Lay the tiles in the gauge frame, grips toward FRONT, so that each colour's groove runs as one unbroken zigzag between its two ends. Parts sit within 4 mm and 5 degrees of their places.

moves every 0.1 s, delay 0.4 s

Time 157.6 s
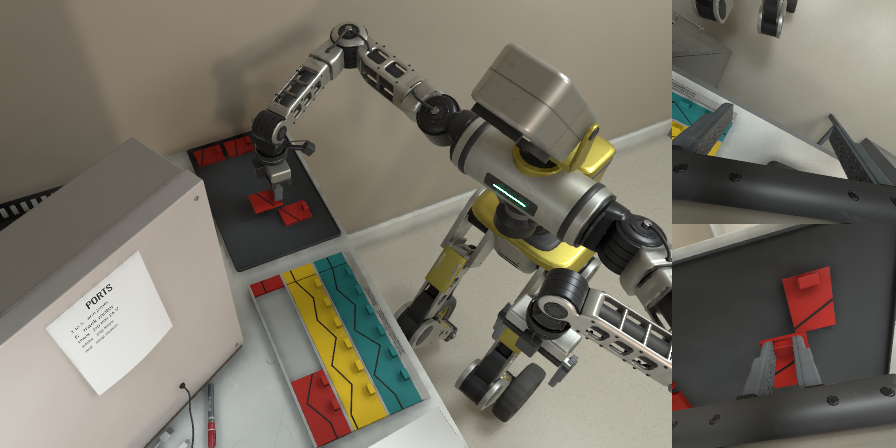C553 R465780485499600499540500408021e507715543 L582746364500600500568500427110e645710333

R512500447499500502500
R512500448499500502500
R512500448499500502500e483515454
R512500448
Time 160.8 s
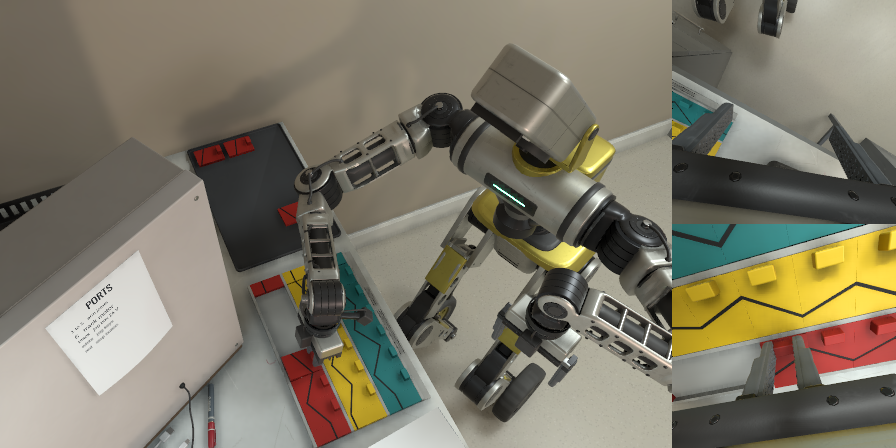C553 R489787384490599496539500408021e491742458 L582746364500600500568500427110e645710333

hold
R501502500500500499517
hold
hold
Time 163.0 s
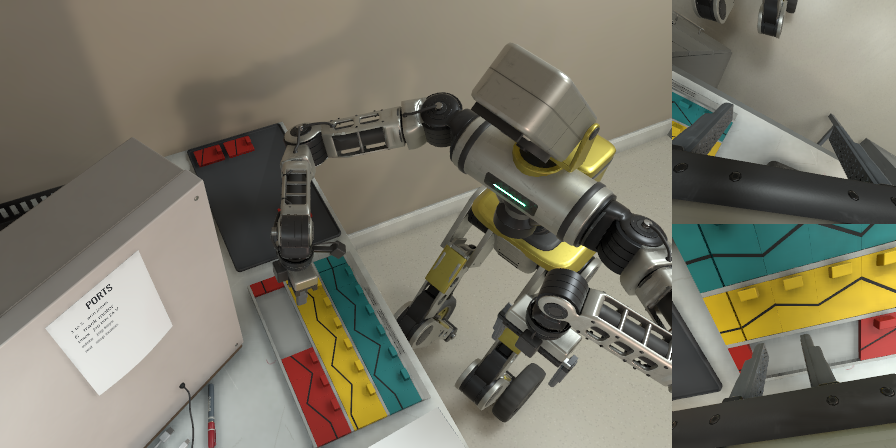C553 R479778419497600499539500408038e484738490 L582746364500600500568500427110e645710333

R485501550501500500500
R485501550
R484500549501499500500
R484500549
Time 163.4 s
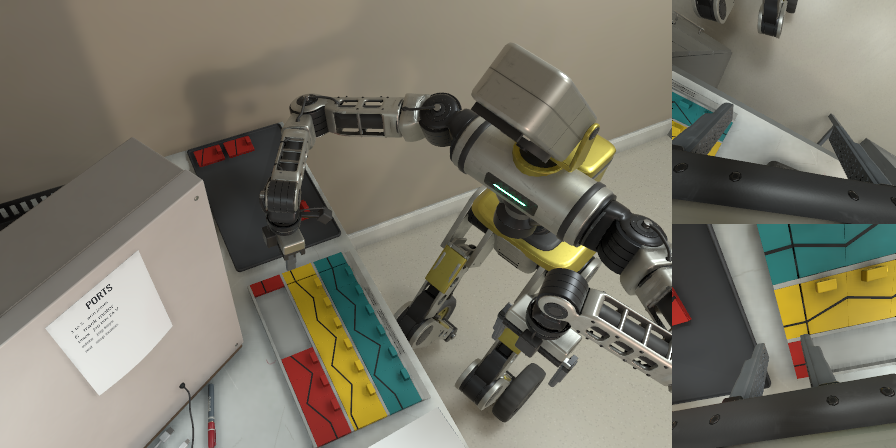C553 R472777441498600501539502408038e486735510 L582746364500600500568500427110e645710333

R485500549501500500500
R486500549
R485501549501500500500
R485501549e519485519
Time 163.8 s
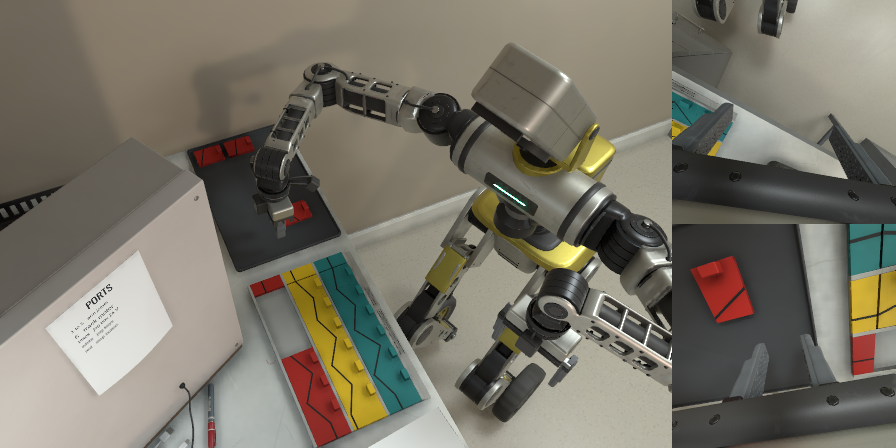C553 R465778463498600502540503408038e494727528 L582746364500600500568500427110e645710333

R485501549501500500500
R485500549501500501500
R486499549
R486499549501500500500
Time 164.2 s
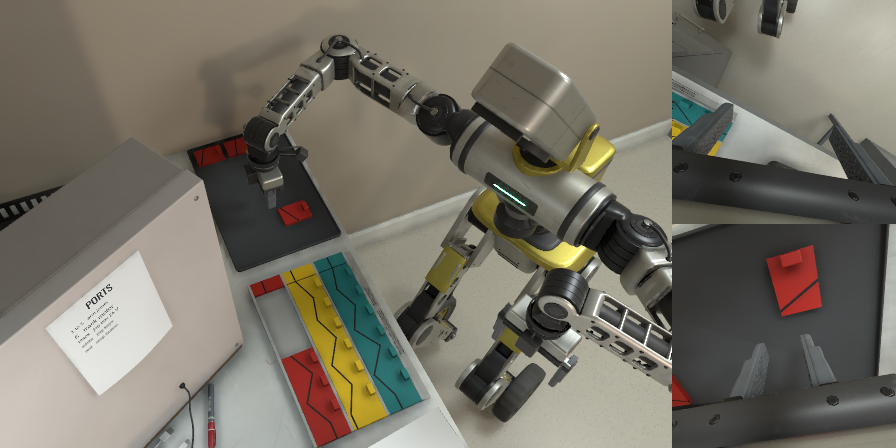C553 R459778484498600503540503408038e503718540 L582746364500600500568500427110e645710333

R485500549
R485501549501500500500
R486502548
R488503542501500501500
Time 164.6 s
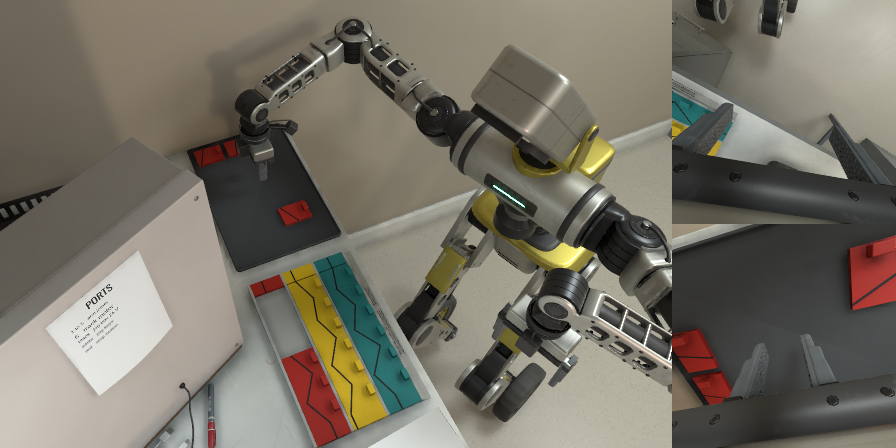C553 R453778506497600504540504409038e511712546 L582746364500600500568500427110e645711333

R490505533
R493506522501500500500
R496506514
R498503507
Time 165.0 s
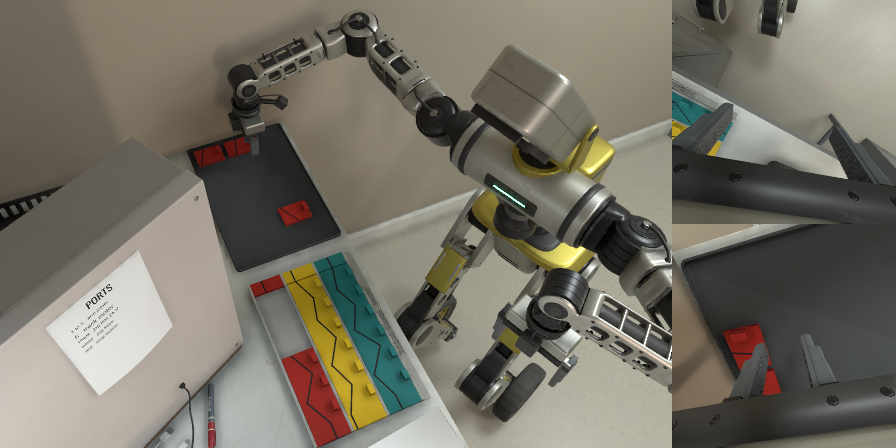C553 R446778528498600504540505409038e514709548 L582746364500600500568500427110e645711333

hold
hold
hold
hold
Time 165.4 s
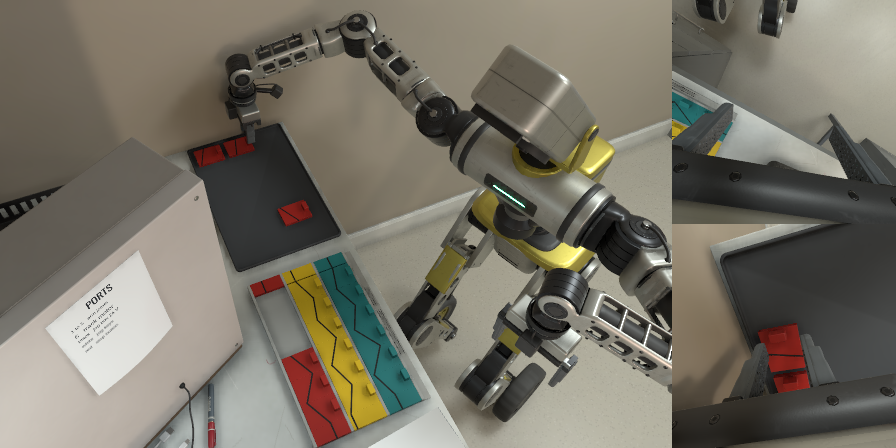C553 R443781539497600505540506409038e514710548 L582746364500600500568500427110e645711333

R499506501
R498512503
R498514503
R499513502499500500500
R499511500
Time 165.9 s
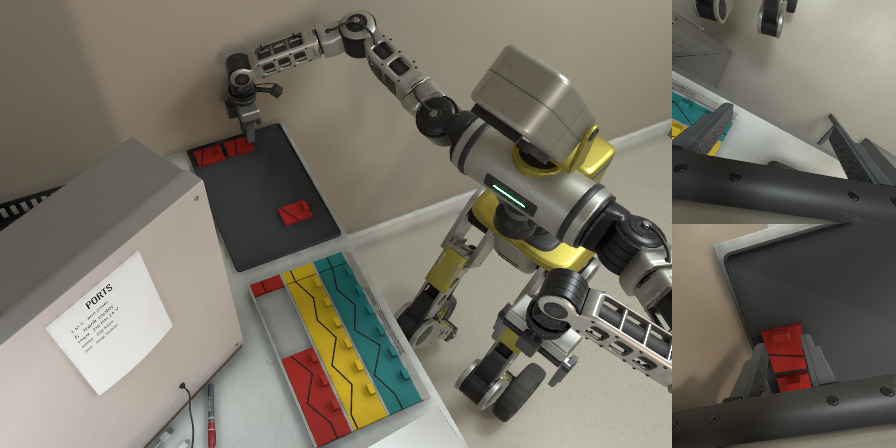C553 R443781539497600505540506409038e514710548 L582746364500600500568500427110e645711333

R499508500
R500504500
hold
hold
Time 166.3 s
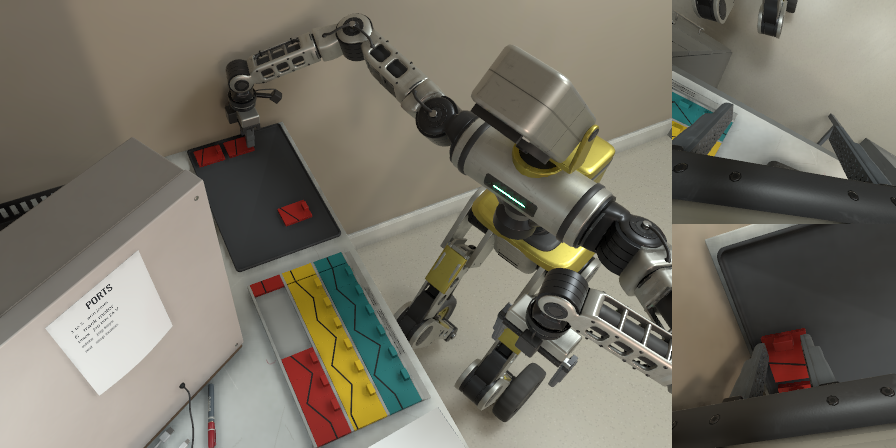C553 R442787540497600505540505409038e512711547 L582746364500600500568500427110e645711333

R500500500500500500462
hold
hold
hold
R500500500
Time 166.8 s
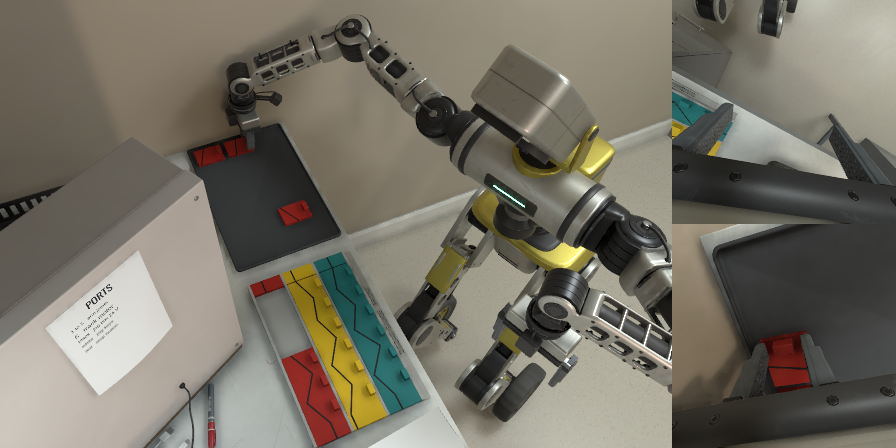C553 R442788540497600505540505409038e512712547 L582746364500600500568500427110e645711333

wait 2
R500494499
R501487497
R503481488
R506481477
R510487463499500501500
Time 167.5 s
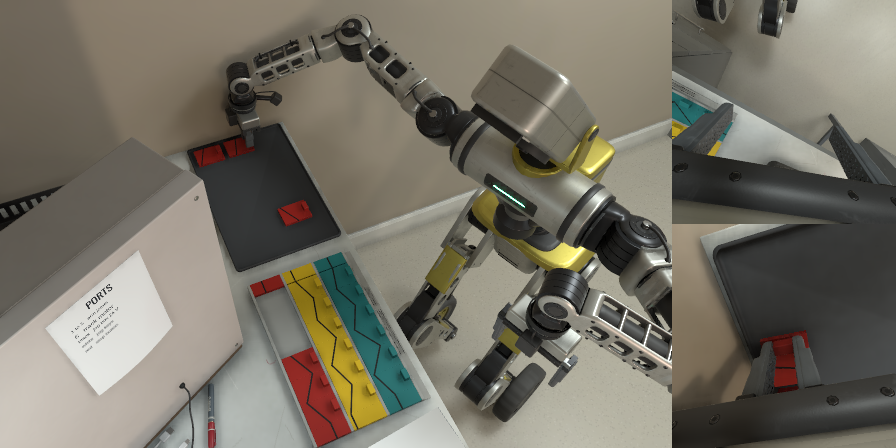C553 R442788540497600505540505409021e512712547 L582746364500600500568500427110e645711333

R513493453e502501502
R515496449499500501500
R515499448
R515501448499500501500
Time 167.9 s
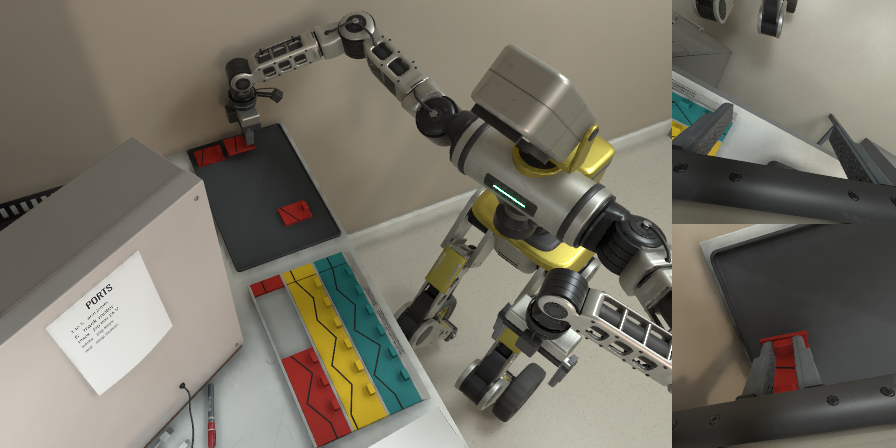C553 R443781535497600505540506409021e513710548 L582746364500600500568500427110e645711333

R515501448
R515500448499500501500
R515499448499500501500
R514499448499500501500
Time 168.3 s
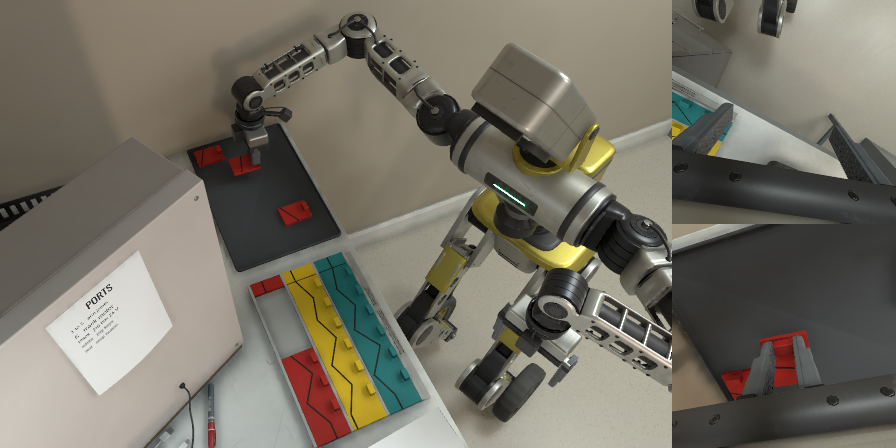C553 R450779513495600504540506409021e513710547 L582746364500600500568500427110e645710333

R514500448499500501500
R514501448499500501500
R515501448499500501500
R515499448499500501500
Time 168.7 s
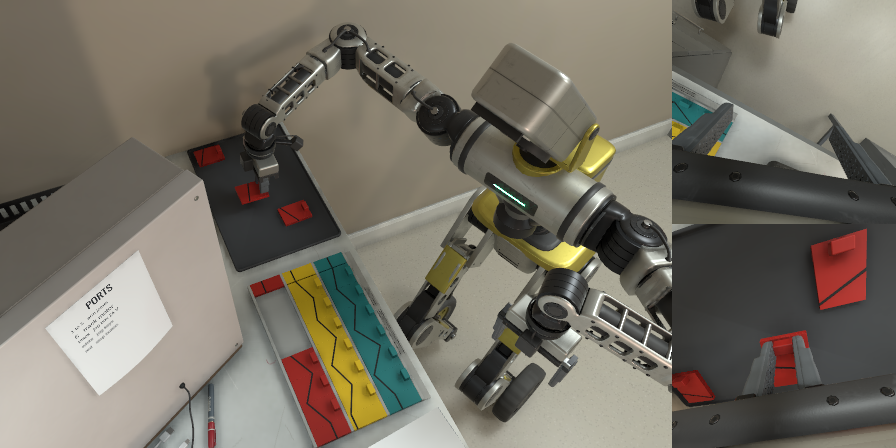C553 R456779490493600503540505408021e506715543 L582746364500600500568500427110e645710333

R514499448499500501500
R514499447499500501500
R514500448499500501500
R513500448499500502500e485513454
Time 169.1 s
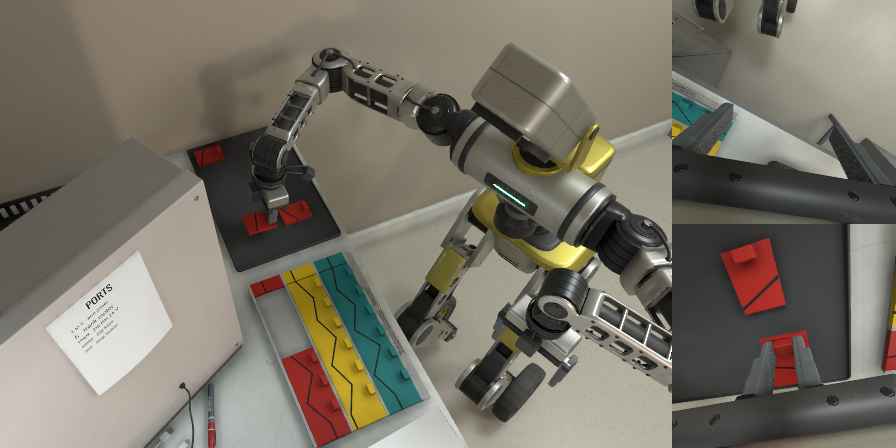C553 R462780467491600502540505408021e496725532 L582746364500600500568500427110e645710333

R513501448e488510452
R514500448499500501500e492509450
R515500449499500501500
R515500449499499502500
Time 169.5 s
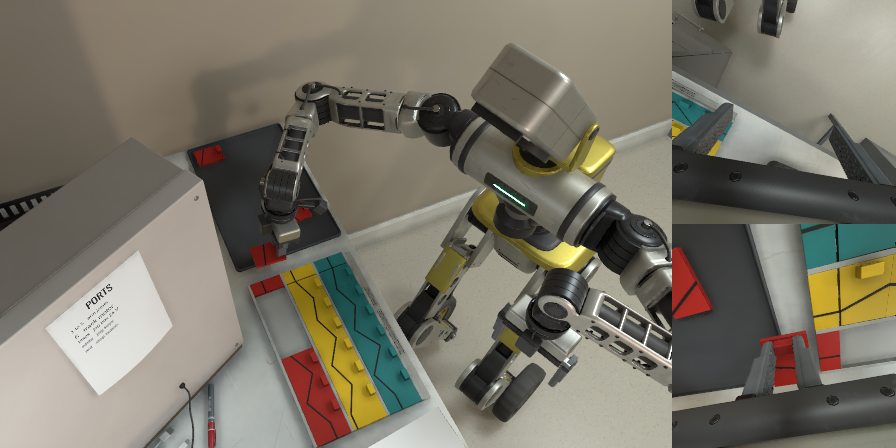C553 R469779444490599501539505408021e488735513 L582746364500600500568500427110e645710333

R515500450
R513501456499500501500
R511503465
R507504477499500501500
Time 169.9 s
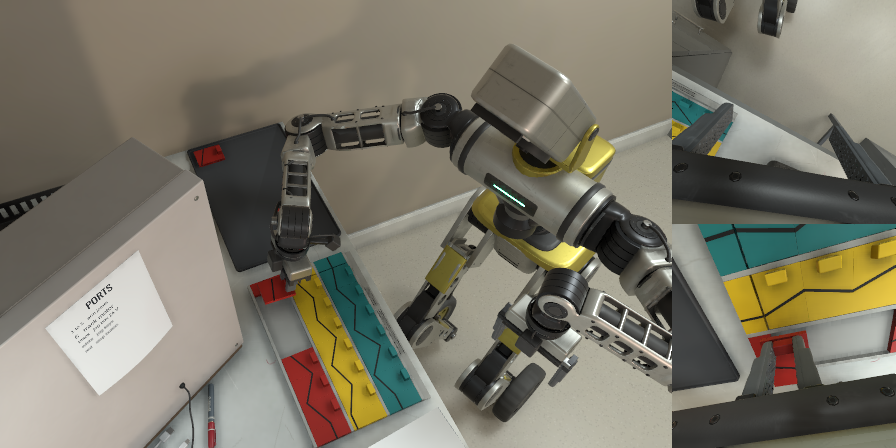C553 R475779421488599500539505408021e484739491 L582746364500600500568500427110e645710333

R504505486
R502503493
hold
hold
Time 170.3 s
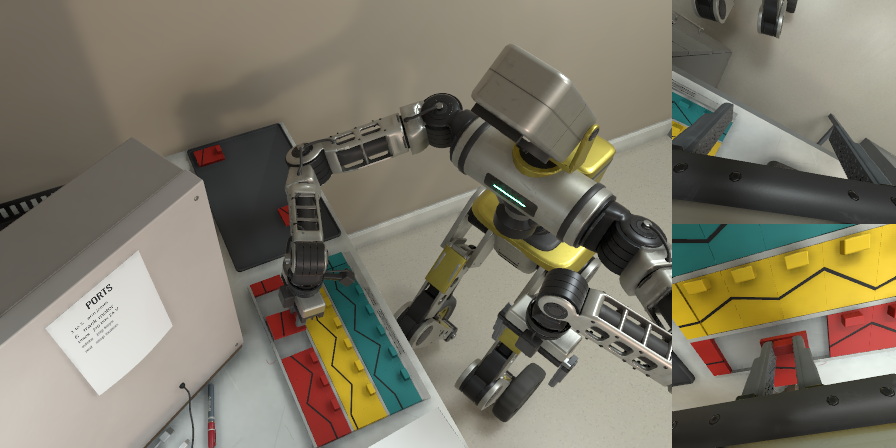C553 R481780401487599500539505408021e486740472 L582746364500600500568500427110e645710333

hold
R500507500499500500500
R500513500
R500513500
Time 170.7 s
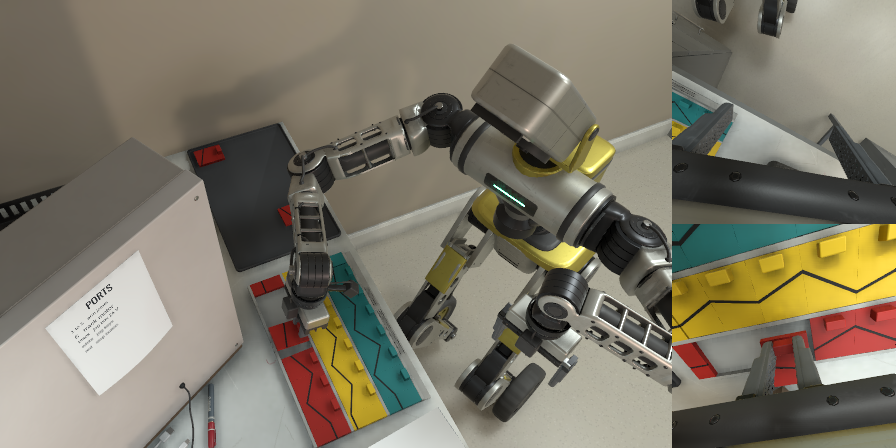C553 R482781398486599499539505408021e487741469 L582746364500600500568500427110e645710333

R501510499
R505506498
R508501496
R506500497501500497500
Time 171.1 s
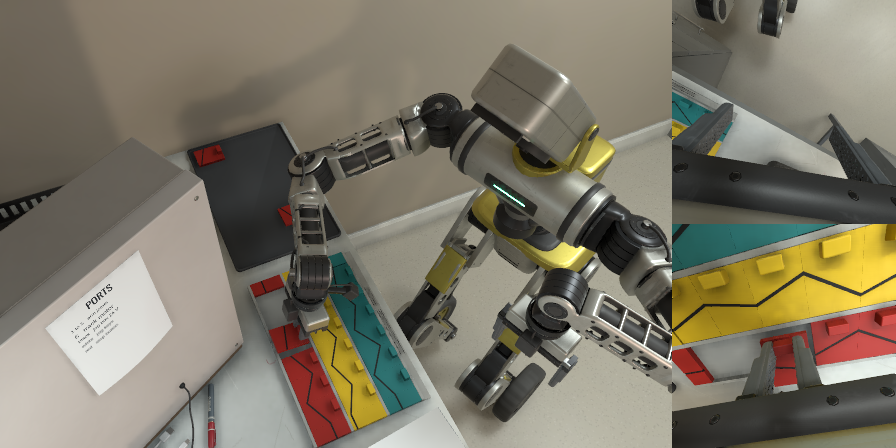C553 R482785398486599498539504408021e487742470 L582746364500600500568500427110e645710333

R503502499503500493500
R502503500503500490500
R502503500503499490500
R501503500502499493500
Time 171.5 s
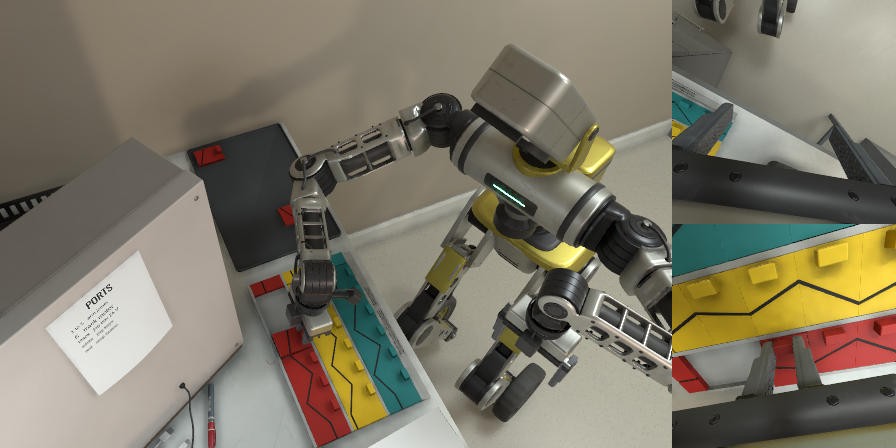C553 R483787396486599498539504408021e488744469 L582746364500600500568500427110e645710333

R501503501
R501503501
hold
hold
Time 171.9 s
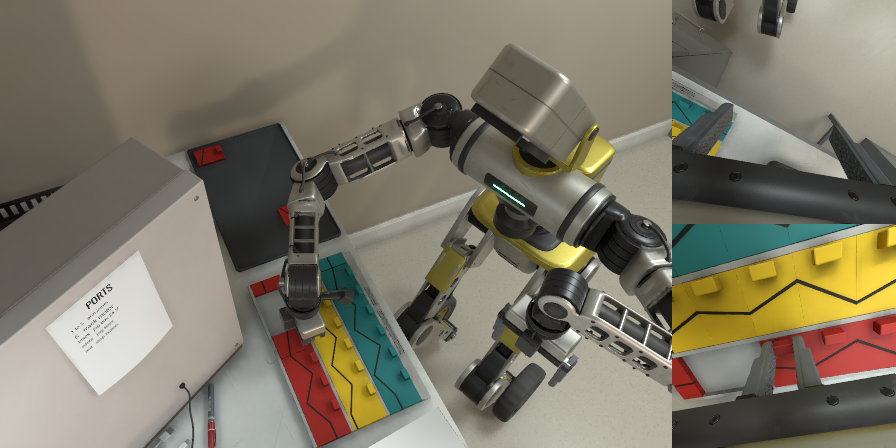C553 R483787396498600502540503408021e488743466 L582746364500600500568500427110e645710333

R501501501501500500517
hold
hold
hold
hold
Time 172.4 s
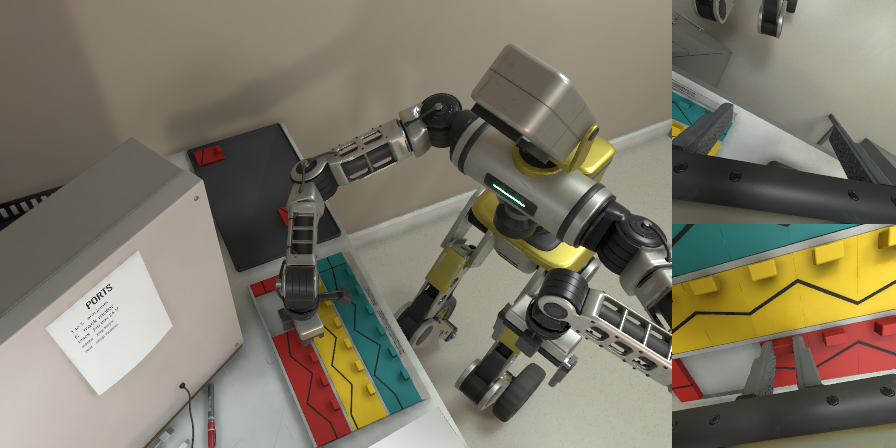C553 R483788396499600502540502408021e488744466 L582746364500600500568500427110e645710333

hold
R500493500
R500486501e496491502
R501480508
R501478518e492487518
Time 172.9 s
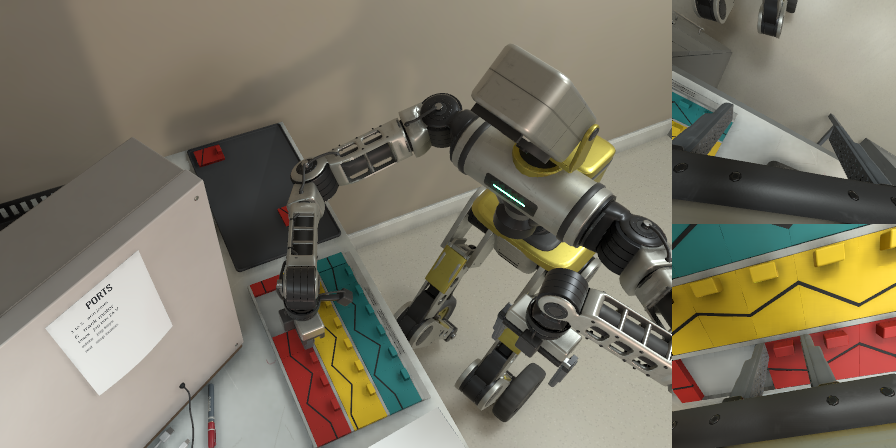C553 R483788396499600503540503408038e488744466 L582746364500600500568500427110e645710333

R501482532499500499500e490486533
R502489544e491492545
R503496549e494498549
R502499549
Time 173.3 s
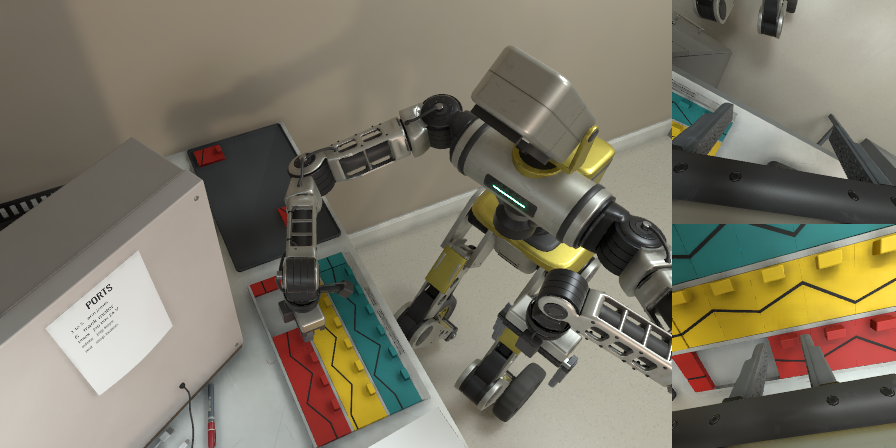C553 R484782399499600503540503408038e487741467 L582746364500600500568500427110e645711333

R502500550500500500500
R502501551
R503501551500500499500
R502501551
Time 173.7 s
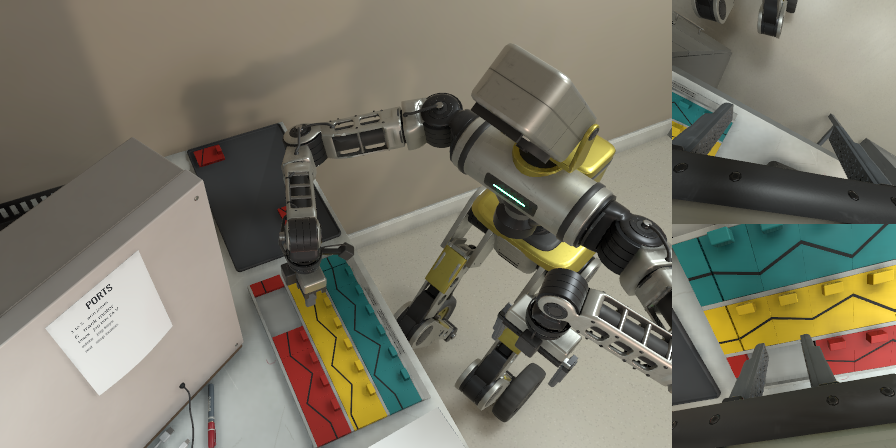C553 R484777418499600502540502408038e483737485 L582747364500600500568500427110e645710333

R502501551
R502501550500500499500
R502500549499500500500
R502500550
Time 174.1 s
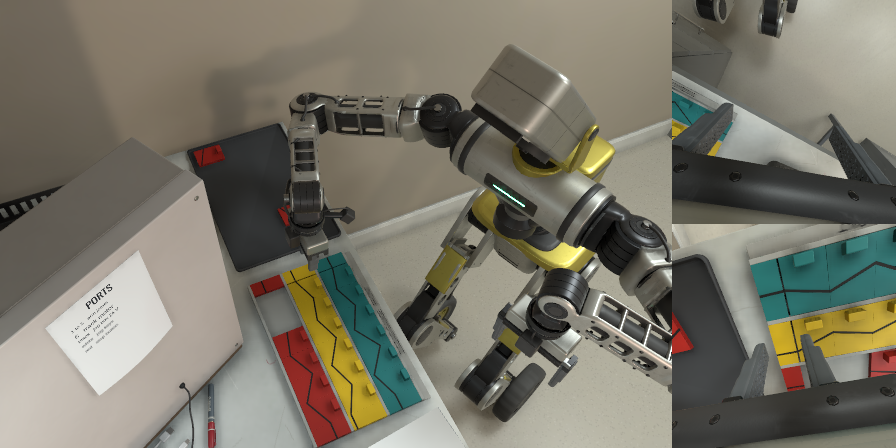C553 R485777440499600501540501408038e486735508 L582746364500600500568500427110e645711333

R503500550
R503501549
R502503543500500499500
R501505534
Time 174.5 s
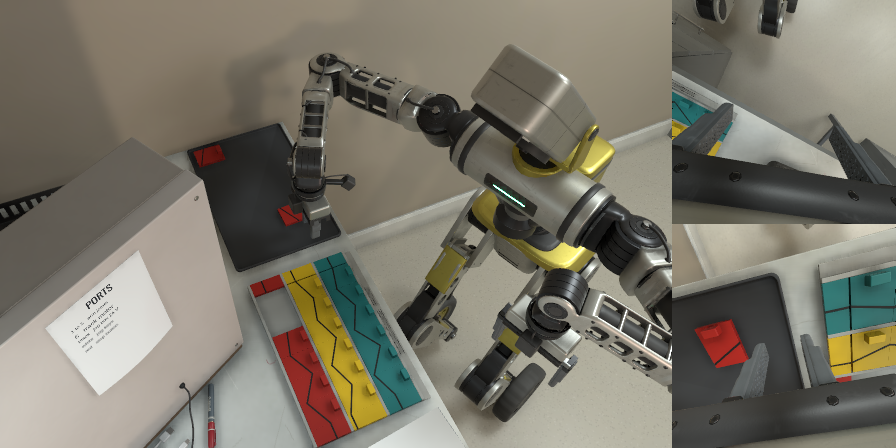C553 R486778462499600500540500408038e496725531 L582746364500600500568500427110e645711333

R501507523
R501506514500500500500
R500504506
R500501502
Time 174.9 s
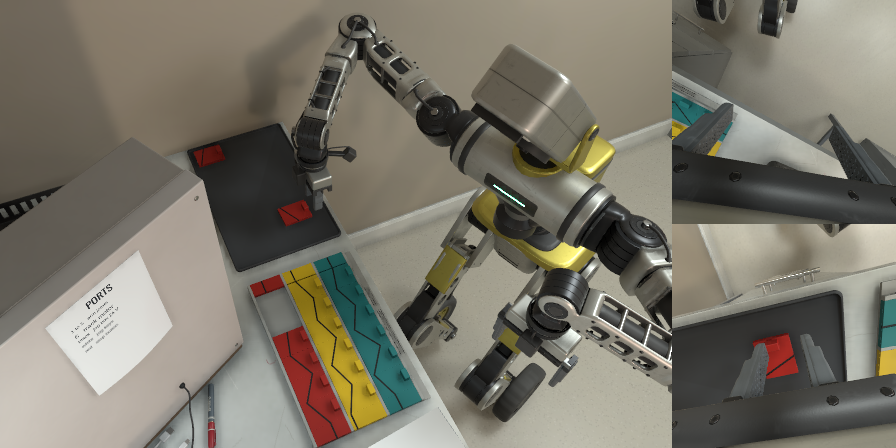C553 R487779482500600499540500408038e513711547 L582746364500600500568500427110e645711333

hold
hold
R495502497
R491504494500499500500
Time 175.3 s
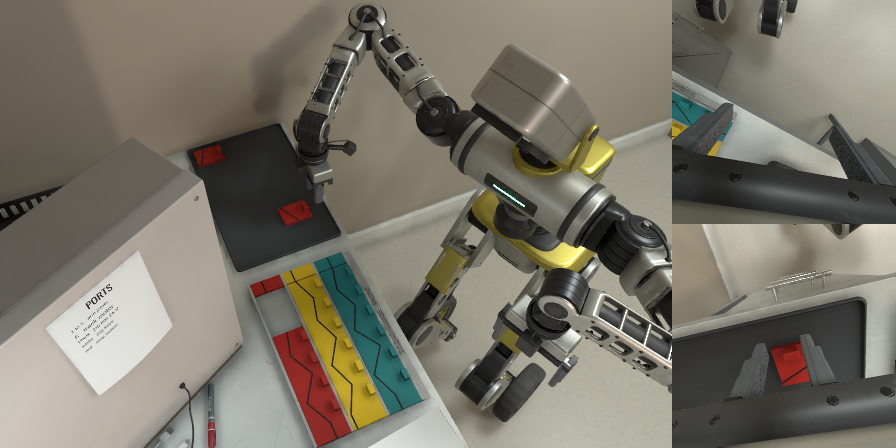C553 R488781488500600499540499408038e518706550 L582746364500600500568500427110e645711333

R489506494500498500500
R489507494
R491508495500499500500
R494510497
R496510499
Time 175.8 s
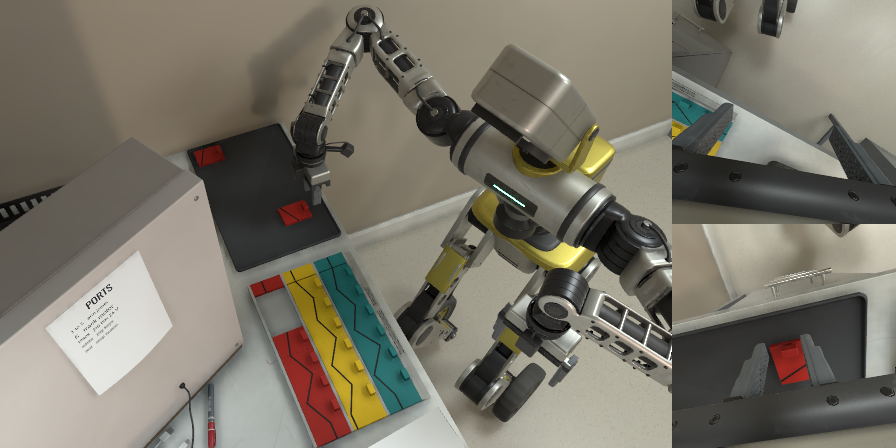C553 R486782486500600499541499409038e516707549 L582746364500600500568500427110e645711333

R498508499
R499506500
R500505500
hold
